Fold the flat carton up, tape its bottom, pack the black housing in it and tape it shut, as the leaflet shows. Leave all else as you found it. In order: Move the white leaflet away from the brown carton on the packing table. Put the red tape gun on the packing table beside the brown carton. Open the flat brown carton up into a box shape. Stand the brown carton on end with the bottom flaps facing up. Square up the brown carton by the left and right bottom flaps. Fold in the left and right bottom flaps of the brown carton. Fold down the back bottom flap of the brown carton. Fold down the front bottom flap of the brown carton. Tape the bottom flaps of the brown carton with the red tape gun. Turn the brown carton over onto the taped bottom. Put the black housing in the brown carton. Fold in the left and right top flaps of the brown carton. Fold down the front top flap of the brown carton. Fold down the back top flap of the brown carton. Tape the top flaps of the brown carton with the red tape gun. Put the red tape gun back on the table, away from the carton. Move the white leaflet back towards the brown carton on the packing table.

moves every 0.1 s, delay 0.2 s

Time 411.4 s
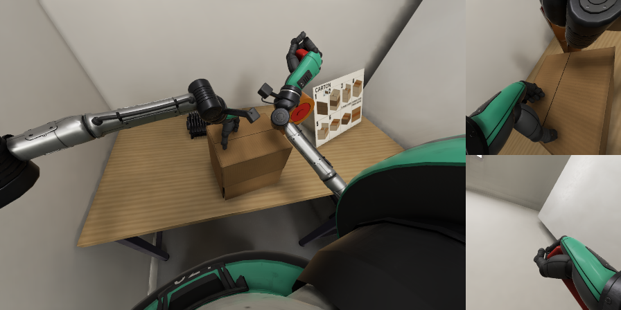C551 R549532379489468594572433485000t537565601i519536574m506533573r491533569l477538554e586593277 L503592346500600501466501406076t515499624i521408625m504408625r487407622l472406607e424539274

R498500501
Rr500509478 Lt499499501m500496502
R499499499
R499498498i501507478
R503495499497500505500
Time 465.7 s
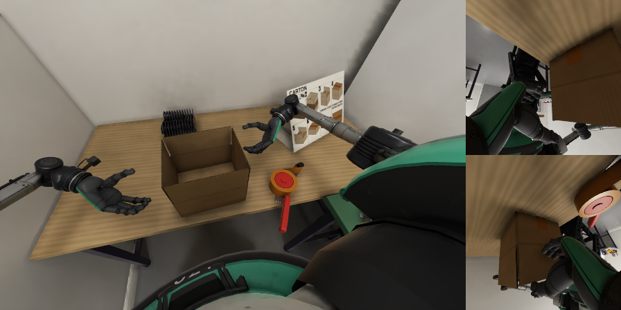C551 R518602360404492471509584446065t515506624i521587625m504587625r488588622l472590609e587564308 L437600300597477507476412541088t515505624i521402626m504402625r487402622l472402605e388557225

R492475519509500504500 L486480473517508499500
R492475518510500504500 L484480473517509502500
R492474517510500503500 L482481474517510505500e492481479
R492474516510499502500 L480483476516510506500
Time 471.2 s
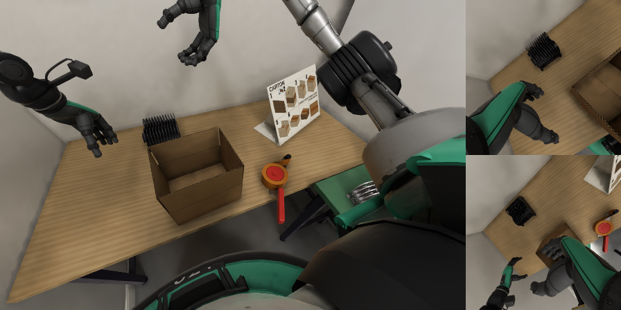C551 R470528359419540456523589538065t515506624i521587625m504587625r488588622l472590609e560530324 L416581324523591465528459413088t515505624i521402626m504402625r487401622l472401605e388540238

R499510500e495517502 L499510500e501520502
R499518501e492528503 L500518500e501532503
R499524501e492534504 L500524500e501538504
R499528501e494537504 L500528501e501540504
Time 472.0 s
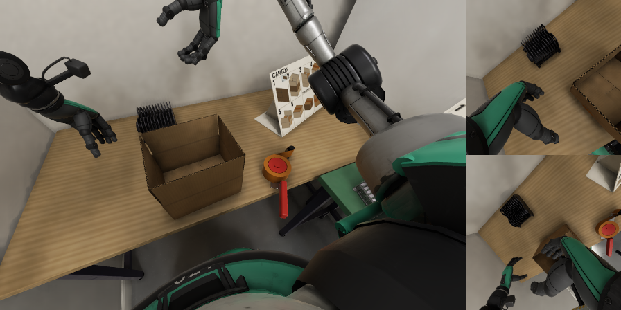C553 R472529356419540456524590537065t515506624i521587625m504587625r488588622l472590609e558535323 L418583320523590464527458413088t515505624i521402626m504402625r487401622l472401605e390547236

R500519499e497526505 L500519500e499528503
R500520500e496528505 L501521499e499530503
R500520500e495528505 L500520499e499530503
R500519499e495528505 L500519500e499530503
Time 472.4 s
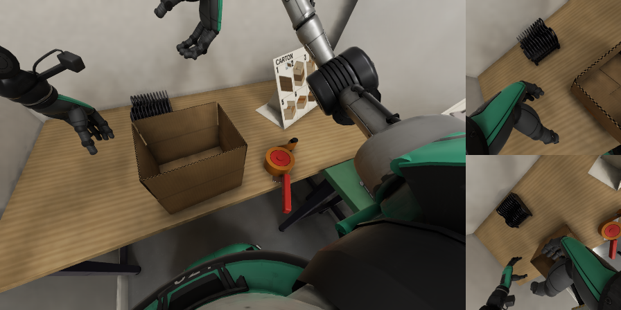C554 R473528353419540456524590538065t515506624i521587625m504587625r488588622l472590609e558538322 L419582317523590464527458413088t515505624i521402626m504402625r487401622l472401605e391551235

R500518499e495528505 L500518500e500531504
R501514499e493526506 L501514499e500530505
R501507498501500500500e492519505 L500507499501500500500e500524505
R500501498e494509502 L500501500e501514503
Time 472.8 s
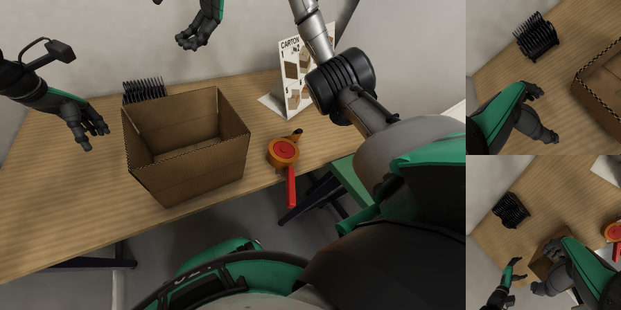C556 R475526350419539456524590537065t515506624i521587625m504587625r488588622l472590609e557540320 L421579314523590464527458413088t515505624i521402626m504402625r487401622l472401605e392553233

R500497498
L501499499
hold
R500502501
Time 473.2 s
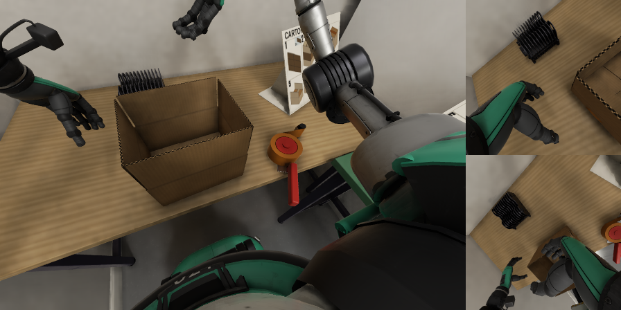C557 R475523348419540457524589539065t515506624i521587625m504587625r488588622l472590609e556539320 L421576313523591465527459413088t515505624i521402626m504402625r487401622l472401605e393554233

L499501511502500502500
L498499531507499505500
L498499547512499507500
L498501554514499508500
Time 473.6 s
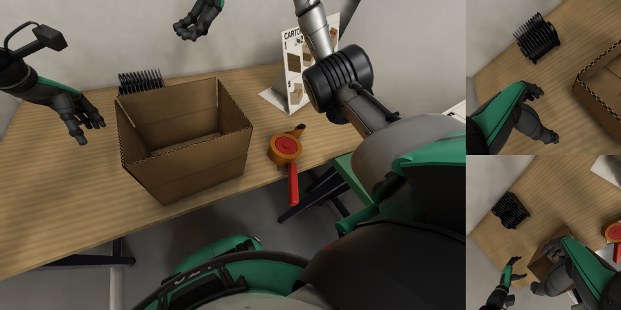C557 R475523349419540457524589538065t515506624i521587625m504587625r488588622l472590609e556539320 L421577319521593469529464411088t515505624i521402626m504402625r487401622l472401605e395554236

L498503555514498508500
L498503554515498508500
L499504554515498508500
L499506555515499508500
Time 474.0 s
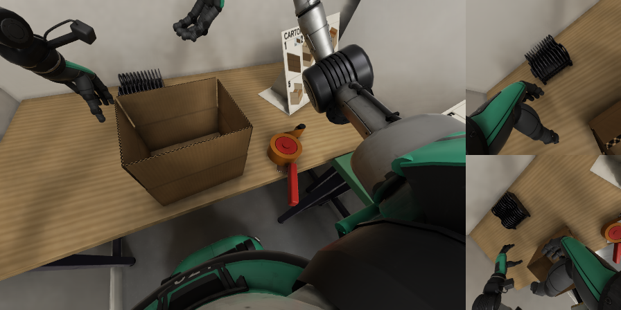C557 R475523348419540457524589538065t515506624i521587625m504587625r488588622l472590609e556539320 L419577342511599487534484407088t515505624i521402626m504402625r487401622l472401605e401553247

L501508556514499508500
L503511555514498508500
L506513554514498508500e529495525
L506513554514498508500e533493526
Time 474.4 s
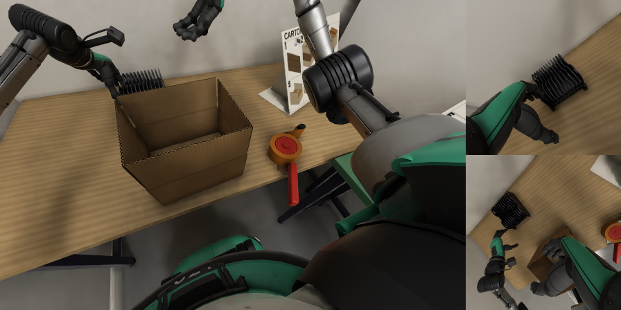C557 R475523349419540457524589538065t515506624i521587625m504587625r488588622l472590609e556539320 L419582368498600508536508407088t515505624i521402626m504402625r487401622l472401605e411552258

L505510544512499506500e531493522
L504506523
L501500507
L500500500502499501500
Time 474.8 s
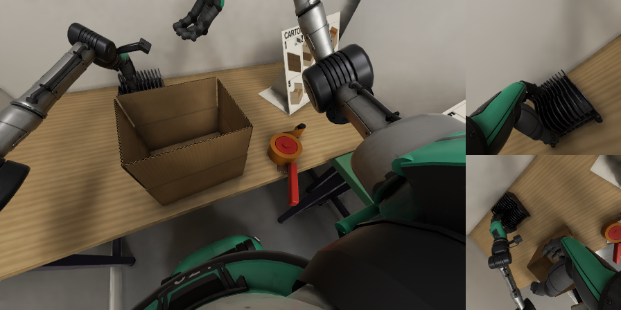C557 R475523348419540457524589538065t515506624i521587625m504587625r488588622l472590609e556539320 L420585383492598519536521409088t515505624i521402626m504402625r487401622l472401605e423549266

hold
L500500500
L500503502
L501512504
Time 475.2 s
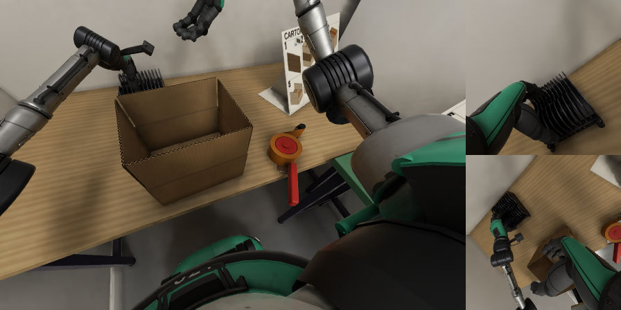C557 R475523348419540457524589538065t515506624i521587625m504587625r488588622l472590609e556539320 L420585383491597520537522410088t515505624i521402626m504402625r487401622l472401605e423549267

L502520506500501500500
L501522507
L501519506
L500515503
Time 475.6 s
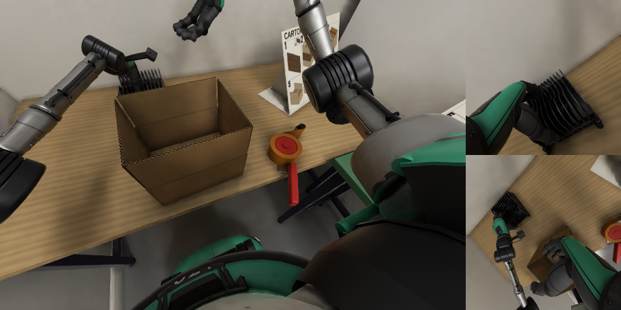C557 R475523349419540457524589538065t515506624i521587625m504587625r488588622l472590609e556539320 L420592386491598520536522409088t515505624i521402626m504402625r487401622l472401605e427550268

L499510501
hold
L500501500
hold
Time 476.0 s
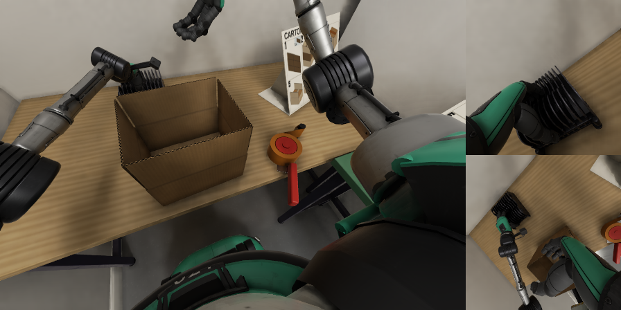C557 R475523349419540457524589538065t515506624i521587625m504587625r488588622l472590609e556539320 L420596387491598520536522409088t515505624i521402626m504402625r487401622l472401605e430551269

hold
Lt500495500i500504500m500505500r500505500l500504502
Lt500490500i500510500m500511500r500510500l500509504
Lt500489500i500511500m500512500r500512500l500510503
Lt500490500i500511500m500512500r500512500l500511502
Lt500502500i500511500m500512500r500512500l500512500
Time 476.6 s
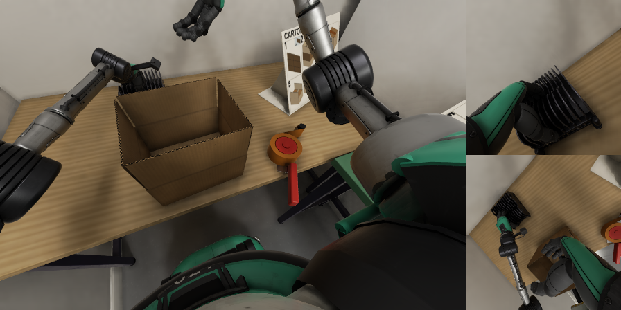C557 R475523349419540457524589538065t515506624i521587625m504587625r488588622l472590609e556539320 L420596387491597521536522409073t515498625i521409626m504410625r487409622l472408608e430551269

Li500511500m500501500r500512500l500512500
Lt500484500i500505500m500502500r500501500l500499500
Lt501462495i500512499m500505498r500501499
Lt503448487i500521497m500511497r500502499
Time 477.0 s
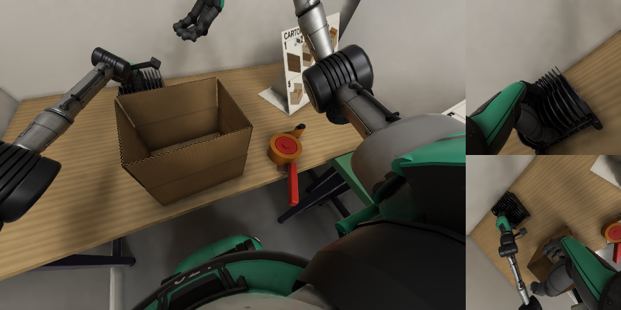C557 R475523349419540457524589538065t515506624i521587625m504587625r488588622l472590609e556539320 L420596387491597521536523409066t516497625i521416626m504418625r488419622l472422609e430550269

Lt501457489r500506499
Lt501465486i500529494m501518497l500503500
L498502496499502500500t501470488i500530494m501516498l500508500
L494502489499506499500t501469487i501523495m500515498r500506500l500510500
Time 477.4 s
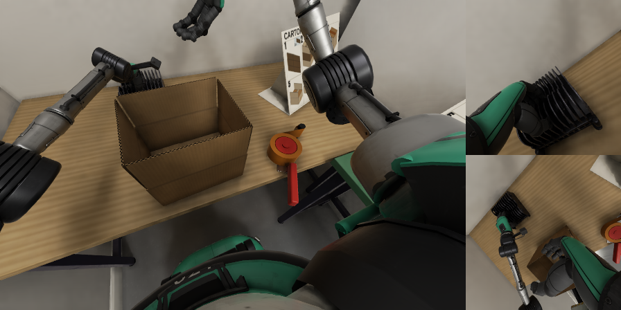C557 R475523349419540457524589538065t515506624i521587625m504587625r488588622l472590609e556539320 L420596387491597521536523410028t519470622i519427624m504427623r488418621l472418609e429551269

L491502481499510499500r499506500l500501500
L488502474499512499500t498485494i501509499m500506499r499505500l500502500
L487502471499512499500t497502503i501504500m499502500
L485502470499513500500t496510505i502501500m499500500r499502500l499500500
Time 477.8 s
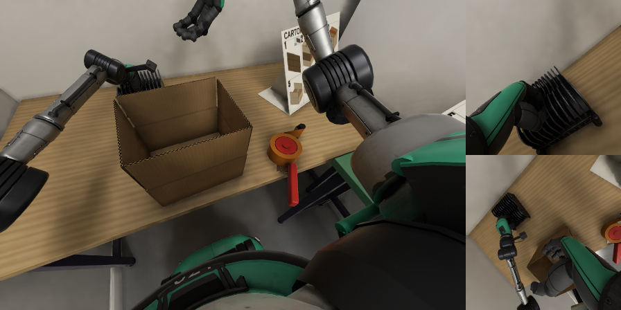C557 R475524348419540457524589538065t515506624i521587625m504587625r488588622l472590609e556539319 L419596382493597522527523407000t520449615i519440623m505436624r488418621l473423609e419556262

L485502471499514500500t496514506i502498500m499499500r499502500
L485503473499515501500t495514506i502501501m500507500r499501500
L486503473500516501500t495515506i502501501r499501500e475501475
L487503473500517500500t494513504i502499501m499507500r499501500
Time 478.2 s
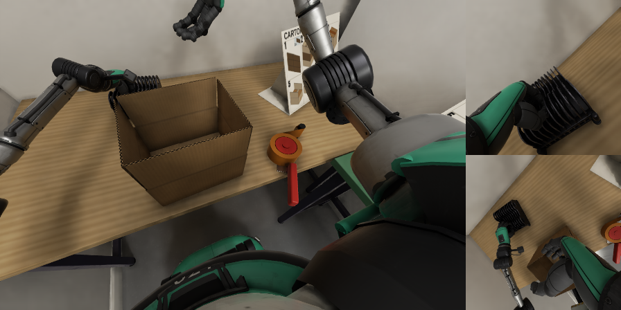C557 R475523349419540457524589538065t515506624i521587625m504587625r488588622l472590609e556539320 L415596372498598522509522403002t521453618i519438623m505434624r488416622l472423609e408559252

L489503473499518500500t494515504i501494501m499497500
L490503473499519500500t494515503i501493501m499496499
L491503474500519501500t494512504i502499501m499506499
L492502475500519501500t494513504i502499501r500501500
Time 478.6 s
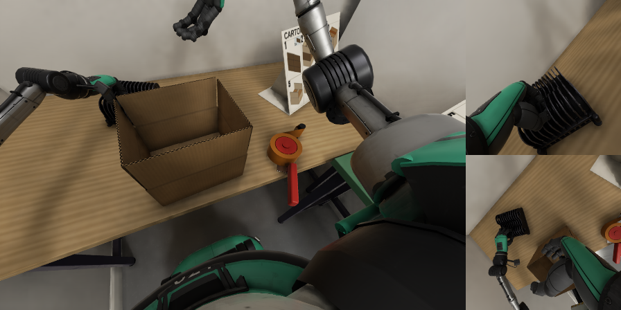C557 R475523348419540457524589538065t515506624i521587625m504587625r488588622l472590609e556539320 L411595362503598522487522403005t521457620i519439624m505434626r487416622l472423609e401559243

L494502476500520500500
L496503476500520500500t494512503
L498504478500520500500t494512503
L499504480499520500500
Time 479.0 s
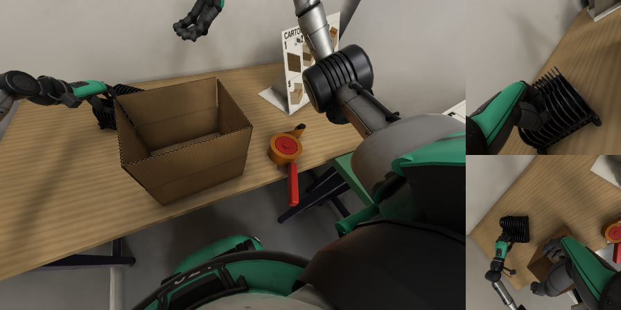C557 R475523348419540457524589538065t515506624i521587625m504587625r488588622l472590609e556539320 L409595353509597521463523410006t521458621i519440624m504436626r487416622l472423609e398559238

L499504481499520500500t494512503
L500504481500520500500
L501504482500520500500
L502504483500520500500
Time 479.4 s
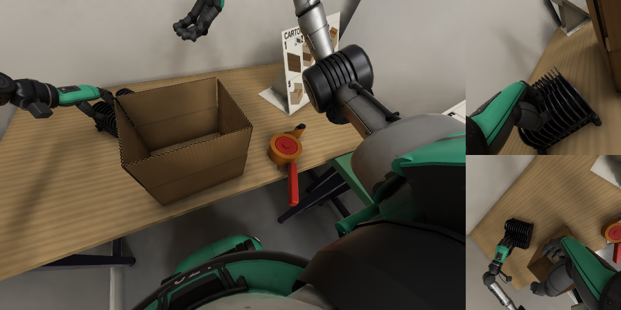C557 R475523348419540457524589538065t515506624i521587625m504587625r488588622l472590609e556539320 L408595346514597518442523422006t522459621i519440624m504436626r487416622l472423609e398559238

L504504485500519501500
L505504487499518501500t493512503
L505504489499515500500
hold
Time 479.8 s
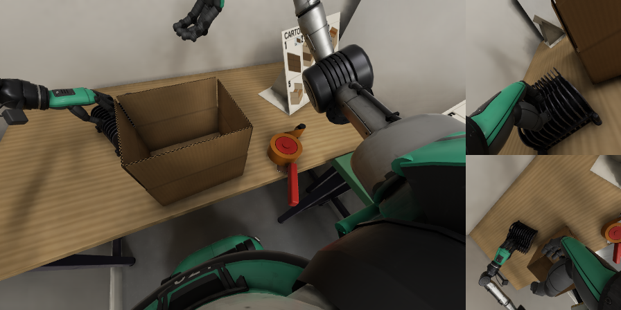C557 R475523348419540457524589538065t515506624i521587625m504587625r488588622l472590609e556539320 L409595341517597515425523438006t522459621i519440624m504437626r487417622l472423609e399558241

hold
hold
hold
L501503497500499500500
